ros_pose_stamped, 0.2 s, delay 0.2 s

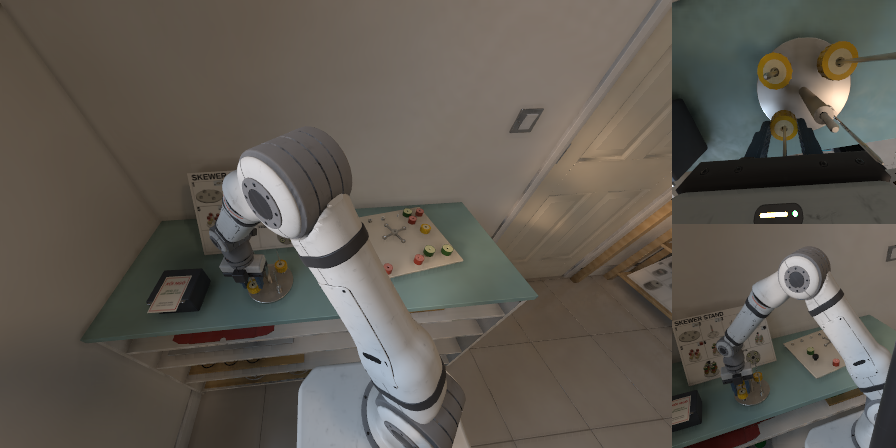R 403 365 58, 0 0 -100, -11 -99 0, 37. Base. Camera 6 143 671, 72 -6 -69, -9 -100 0
pose: {position: {x: 0.4026, y: 0.3651, z: 0.0582}, orientation: {x: 0.999, y: -0.053, z: 0.000, w: 0.000}}
gripper: {position: 0.0369}
base: {forward: 0.0000, left: 0.0000, turn_left: 0.000}

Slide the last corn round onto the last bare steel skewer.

pose: {position: {x: 0.4027, y: 0.3652, z: 0.0579}, orientation: {x: 0.999, y: -0.053, z: 0.000, w: 0.000}}
gripper: {position: 0.0499}
base: {forward: -0.0001, left: 0.0000, turn_left: 0.000}
